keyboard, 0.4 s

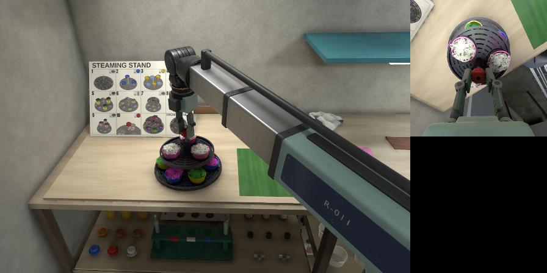R -74 492 786, 0 100 0, 75 0 -66, 29. Base. Camera 1456, -1 55 84, 100 3 0

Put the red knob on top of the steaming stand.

> a1 f3 s1 x15
